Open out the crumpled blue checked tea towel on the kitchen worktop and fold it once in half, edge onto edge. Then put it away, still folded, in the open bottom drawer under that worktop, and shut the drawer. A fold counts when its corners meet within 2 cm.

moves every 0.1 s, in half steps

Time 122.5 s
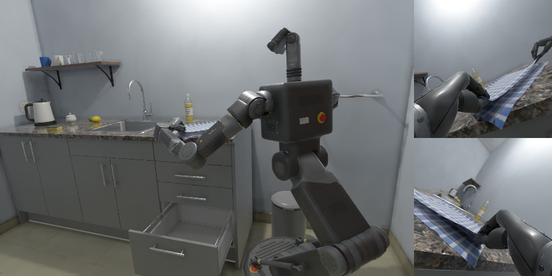C514 R552574651437567539449426543000t515542625i520553626m504548626r488547622l472549609e671580612 L460574604534564569486576437000t514458624i523450625m505452626r487453622l472451609e480580495

R512514481521486497500 L512512481511516530500
R511512485514490498500 L509512483506512519500
R509512486 L509510486
R509510486 L509510486i497513494
R509512486 L509510486
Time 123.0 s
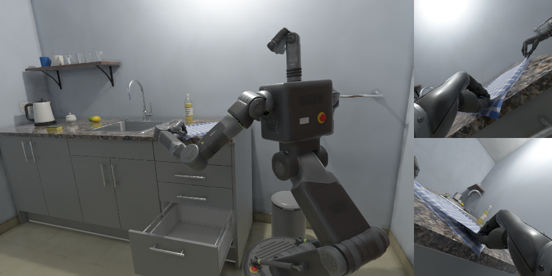C514 R554578647436564541446423534000t515542625i520553626m504548626r488547622l472549609e675582609 L462577600532564570474577441000t515458624i525451625m505451626r487453622l472451609e482582494

R508512488 L506510486
R509510489 L508510488i494512495
R506504492
hold
hold
Li497513494
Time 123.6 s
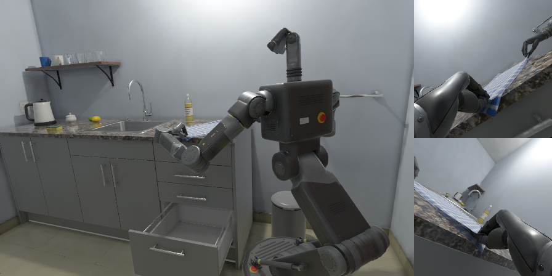C514 R555579646435564541446423534000t515542625i520553626m504548626r488547622l472549609e676583607 L463579598532564570474577441000t514458624i522450625m505451626r487453622l472451609e483583492

L501498499
Li499514494
hold
hold
L503498500
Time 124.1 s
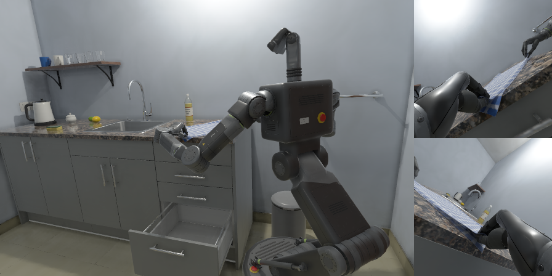C514 R555579646435564541446423534000t515542625i520553626m504548626r488547622l472549609e676583607 L463580598532564570474576441000t514458624i523449626m505451627r487453622l472451609e483583492

hold
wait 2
R503496500t502523491i500486495m500494497r500501500l500501500 L501494499t503481492i497513495m500507496r500499500l500499500
R503494500t501508496i501498498m500506499r499509501l496510502 L501492499t501498498i498498500m499493499r499491501l496489503
R501492499t500485500i500515501m500521501r499525501l498523502 L501490499t501524502i501474502m499474501r498466502l498472502
R501492499t499474499i499526499m500533501r499529501l501530500 L503492500t501538501i500461501m499462501r499461500l500466500
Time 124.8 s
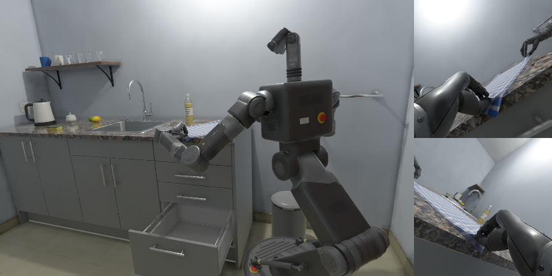C514 R555579646435564541446423534010t515536625i521560628m504561626r487564623l469565611e676583607 L463579598532564570474576441019t515469625i523435628m504434628r485431624l469432612e483583492

R503492500t500471500i499525499m501524500r501519499 L501492499t501537500i499468499m500472499r501474499l503473497
R506492500t500482499i500516498m501513499r501509498 L500492497t500520499i498482497m500485498r502489498l502485497
R511494498503498506500i500505499r501505499l501504499 L499492490504500499500m500493498r501493499l502491497
R519494494505494509500t500498500 L498494483510498496500
R526498493506490513500 L495496474513496494500
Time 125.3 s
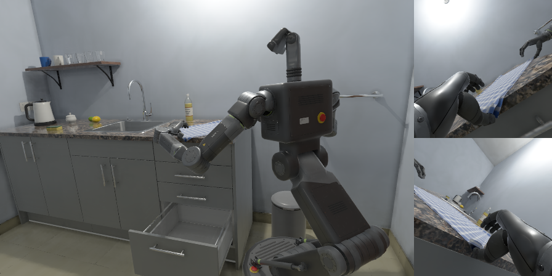C514 R557577645432561541448421531053t515512624i521580625m504581626r488580622l472582609e678583606 L462577596532561572475579444072t515497625i521409626m504410626r487409622l472407608e484584491

R530496491508490515500t500501500 L493496471516496494500
R530502491508490517500t500501500 L493500471516496494500
R527506491509488519500 L494506473520496492500
R524512494510488523500 L495512477522496491500
R520516495512488525500 L497516481524496491500
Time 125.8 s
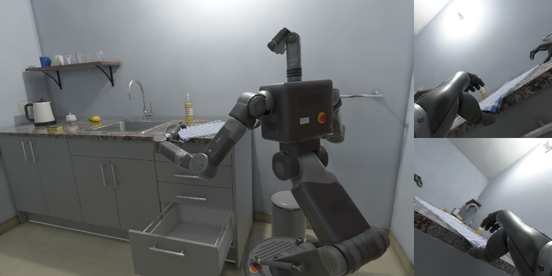C514 R563578643420546538459411520052t515513624i521580625m504581626r488580622l472582609e683590595 L460578590533546582483589457073t515497625i521409626m504410625r487409622l472407608e491590489

R520520495512488525500 L496518484524496491500
R519522497512488525500 L498520483526496490500
R519522497510488526500 L498520486526496490500
R517522498509488524500 L499520487524496491500
R513514499506492516500 L499512493516498494500
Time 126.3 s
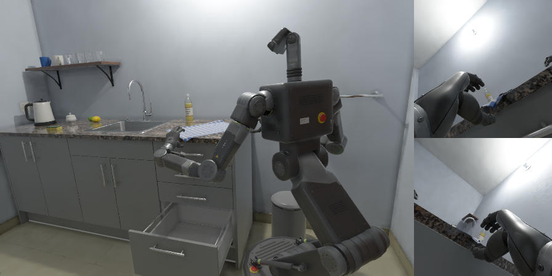C514 R567583642409526533476403509052t515513624i521580625m504581626r488580622l472582609e677601579 L459583586533525591491597476073t515497625i521409626m504410625r487409622l472407608e500598494

hold
hold
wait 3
R499498501
L500500503
hold
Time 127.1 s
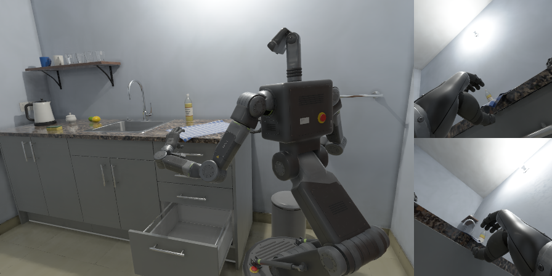C514 R566583641408524532477403508052t515513624i521580625m504581626r488580622l472582609e676602578 L459583586533524591492597477073t515497625i521409626m504410625r487409622l472407608e501599495

hold
hold
R494500505t500503500i500497500m500497500r500497500l500498500 L504500510i500502500m500503500r500502500l500503501
R484502509t500508500i500492500m500491500r500491500l500492500 L508502520t500494500i500507500m500508500r500507500l500508501
R477502513t500501500i500498500m500497500r500494500l500494500 L510504529t500490500i500511500m500512500r500511500l500511501
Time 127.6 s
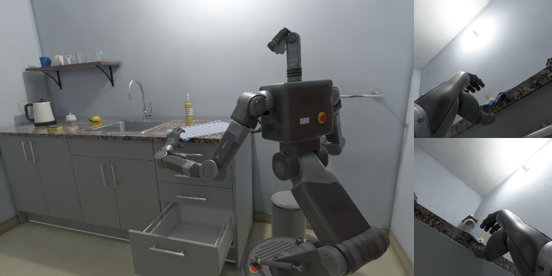C514 R564583643408524532477403508043t515518624i521575625m504575626r488575622l472577609e674602579 L460583589533524591492597477065t515494625i521414626m504415626r487413622l472413609e501599496

R475502512t500507499i500497500m500498499r500495500l500494500 L510504529t500490500i500511500m500512500r500511500l500513500e499502511
R478502512t500501500i500498500m500497500r500497500l500499500 L510504529t500491500i500511500m500512500r500512500l500512500e499500511
R478500512t500504500i500495500m500495500r500496500l500496500 L510504526t500491500i500512500m500507500r500512500l500506500
R483494511t500503500i500495500m499495500 L510498523t500491500i500506500m500506500r500506499l500505500
R487490506t500504500i500496500m499496500 L506494519t500498500i500501500m500501500r500504499
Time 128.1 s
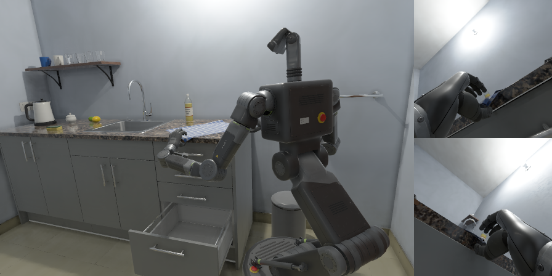C514 R559583645408524532477403508034t515522624i521570625m504570625r488570622l472572609e669603582 L462584595533524591492597477035t515480625i521429626m504429626r487430621l472427609e501600500

R493484504i500499500m500499500 L505488514t500495499i500504499m500505499
R496480501t501510498i500495499m500497499 L504484507t500497500i500503500m500502500
R499480501t500501500i500499500m500499500 L504482504t500495499i500503500m500501500r500504500l500503500
R499478501t500507498i500496499m500497499r500494500l500494500 L503480506t501488498i500506499m500503500r500506500l500506500
R497482503t499497501i500502500m500501500r500499500l500499500 L503482506t500498500i500499500m501500500r500499500l501500500
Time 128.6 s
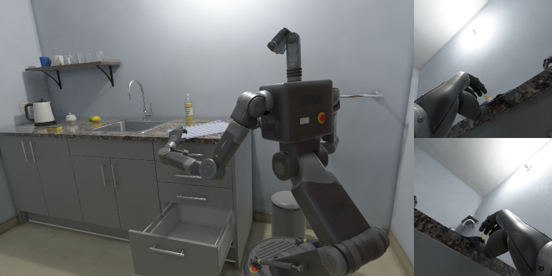C514 R558579646408524532477403508025t516528623i521567625m504568625r488568622l472570609e669602585 L462581597533524591492597477025t516473624i521433625m504432625r487434621l472431609e500599501

R494484503m500501500 L503482506i500498500m500499500l500498500
R494488503i500502501 L503482503
R494488503 L503480503
R496492501 L503486503
R499496501
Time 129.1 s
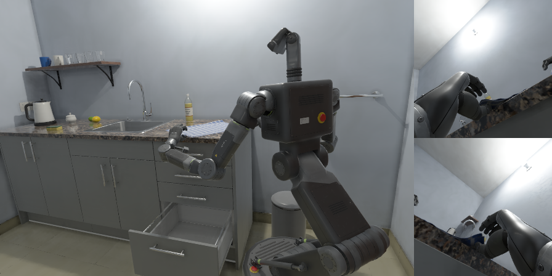C514 R556576646408524532477403508028t515526624i521568626m504568625r488568622l472570609e668601587 L463578598533524591492597477027t515474624i521432625m504431625r487431621l472430609e499599501

hold
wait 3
Rt500505500i500494500m500496500r500494500l500495500 Lt500495500i500505500m500505500r500504500l500505500
hold
Rt500505500i500494500m500496500r500494499l501494500 Lt500495500i500505500m500505500r500504500l501505500
Rt500504500i500494500m500496500r500494499l501494500 Lt500496500i500505500m500505500r500504500l501505500
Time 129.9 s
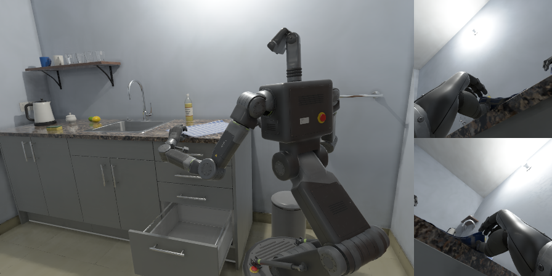C514 R556576646408524532477403508019t515530624i521562626m504565625r488562622l472565609e668601587 L463578598533524591492597477018t515470624i521436625m504436625r487435621l472434609e499599501

Rt500504500i500494500m500496500r500494500l500494500 Lt500496500i500505500m500505500r500504500l500505500
Rt500504500i500494499m500496500l500494500 Lt500496500i500505500m500505500r500504500l500505500
Rt500504500i500493499m500495500r500495500l500494500 Lt500495500i500505500m500505500r500504500l500505500
Rt500504500m500495500r500495500l500494500 Lt500495500i500505500m500505500r500504500l500505500
Rt500505500i500496500m500495500r500495500l500494500 Lt500495500i500505500m500505500r500504500l500505500
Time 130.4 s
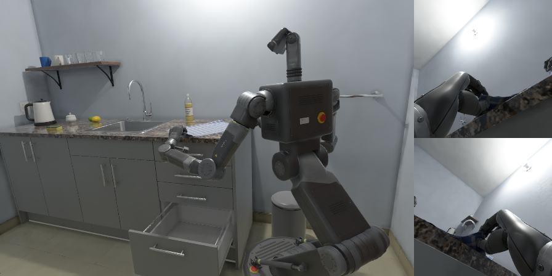C514 R556577646408524532477403508004t515536624i521553625m504558625r488554622l472555610e668601587 L463578598533524591492597477004t515463625i521444626m504444626r487441621l472443609e500599501

Rt500505500i500496500m500495500r500495500l500494500 Lt500495500i500506500m500506500r500504500l500505500
Rt500506500i500496500m500495500r500495500 Lt499494500i500506500m500506500r500505500l500505500
Rt500508500i500494499m500495500r500496500 Lt500492499i500508498m500506499r500505500l500505500
Rm500494500 Lt500491498i499507498m500503499r501507500
Rt500504498m500493499 Lt501482494i499511496m501506497r501507500
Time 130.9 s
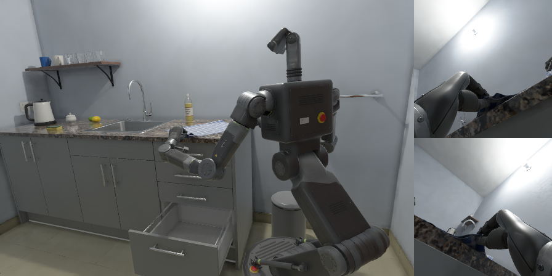C514 R556577646408524532477403508000t515538627i522552626m504551626r488548622l472550610e668601587 L463578598533524591492597477000t515463626i522448626m503448627r487448622l472450609e500599501

Rt501515495i499491496m501496498 Lt502474490i498515495m501508496
Rt502525492i498487495m501495497 Lt503472488i498516493m501509495r500502500
Rt503532489i497485494m501494497
Rt503530489
R501500499
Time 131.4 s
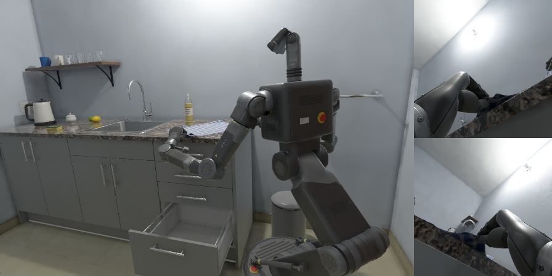C514 R556577646408524532477403508000t513540626i519552626m504549626r488547622l472550610e668601587 L463578598533524591492597477000t514463626i520449626m503449626r488453622l472451609e500599501

R501502499i501483493 L501502499
R500506500 L501504499
R501506501 L501504499
R501506501 L501504501
R501506501 L501504501
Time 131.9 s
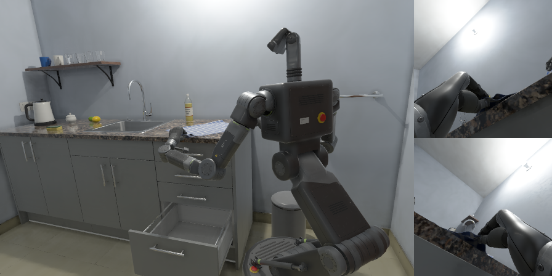C514 R556578646408524532477403508000t513541626i518552626m504549626r488547622l472550610e667602587 L463579598533524591492597477000t514463626i520449626m503449626r488453622l472451609e500599501

R500506500 L503504500
R500506500 L503502500
L503502500
hold
hold
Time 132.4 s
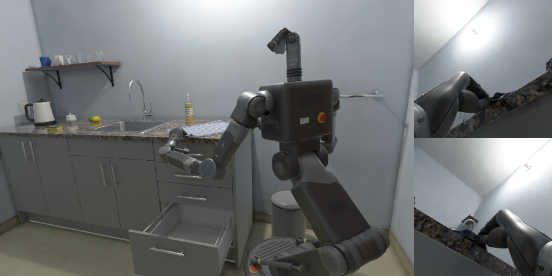C514 R556579646408524532477403508000t513541626i518552626m504549626r488547622l472550610e667602586 L463580598533524591492597477000t514463626i520449626m503449626r488453622l472451609e500599501

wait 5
R497488497 L497486497
R492474491499500501500 L493472495497500500500
R487456485497498503500 L488454492
R482448481497498503500 L485444489497500500500e474480483
R477436478498498504500 L481434488496500498500e468476480
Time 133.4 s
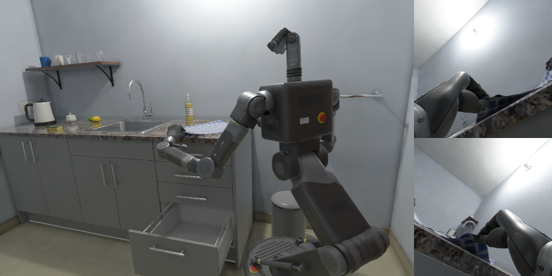C514 R553572644408524531478403509000t513541626i518552626m504549626r488547622l472550610e667601589 L460573597533525591492597476000t514463626i520449626m503449626r488453622l472451609e497597500

R474430475498498504500 L479428486e464470481
R474426475496496504500 L478424488496500498500
R474424475496496504500 L479420486496498498500
R474426475 L479424486494498500500
R476430476497498503500 L481426488496500498500
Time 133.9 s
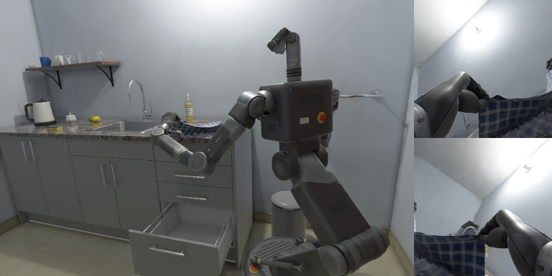C514 R546555638407522528481403511000t513540626i518552626m504549626r488547622l472550610e663597597 L455555593533529590494596472000t514463626i520449626m503449626r488453622l472451609e488589496

R478436479497498503500 L482434489496500498500
R484446482498496504500 L486444491
R492468488 L493466493
R499484496 L499482496500500500500
hold
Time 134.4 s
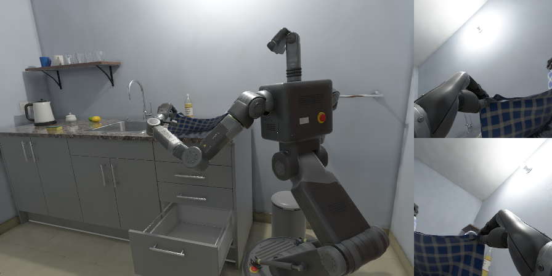C514 R542545634406520526482402512000t513540626i518552626m504549626r488547622l472550610e660593603 L452545592533531589494595469000t514463626i520449626m503449626r488453622l472451609e483584495

R503498500500500500500
hold
hold
hold
R504498499
hold
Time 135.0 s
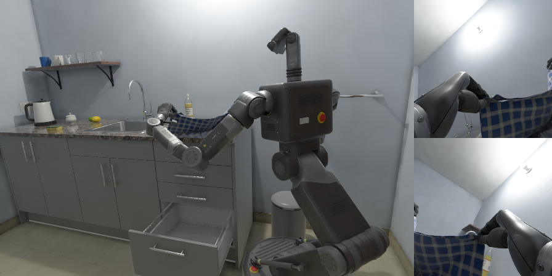C514 R542545634406521526482402512000t513540626i518552626m504549626r488547622l472550610e660593603 L452545592533531589494595470000t514463626i520449626m503449626r488453622l472451609e483584495

hold
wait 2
R487494485499500499500 L485494492496498498500e489486488
R470490468497498497500 L467488484492494494500e481476482
R450484448497496497500 L446484476489492491500e475466479
R439480439494496497500e443494514 L435482473488490487500e475462482
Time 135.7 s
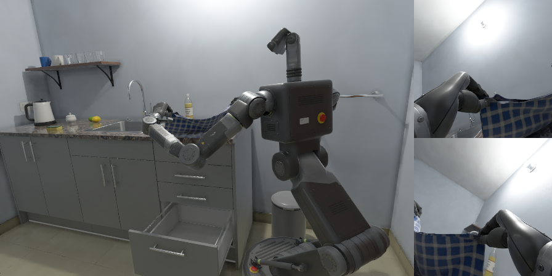C514 R535543628406523524480403513000t513540626i518552626m504549626r488547622l472550610e655593605 L444543589532534589500593464000t514463626i520449626m503449626r488453622l472451609e480580493

R432478432494496497500 L424478470485488487500e471454483
R428478427494496497500 L419476468485486487500e470448484
R426482424495496494500 L418478467485486487500
R423482421495494494500 L417478465484486485500
R427490420495494494500 L418488464482486484500
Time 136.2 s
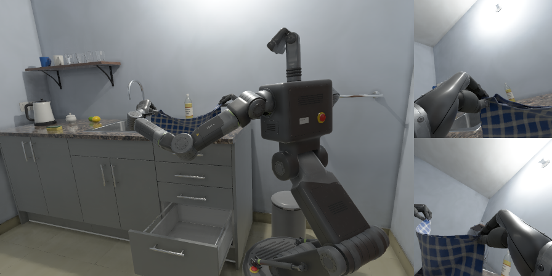C514 R518540612406527520476404517000t513541626i518552626m504549626r488547622l472550610e636592606 L425540581527541587514588455000t514463626i520449626m503449626r488453622l472451609e473568490

R431498419495494494500 L422496463482484484500
R436510418492494491500e422502471 L428510463481484485500
R440520417489494488500e429500470 L435518462481484485500
R448532420489494485500e442500469 L442532461481486485500
R454540420488494484500e450490484 L448542461482486486500
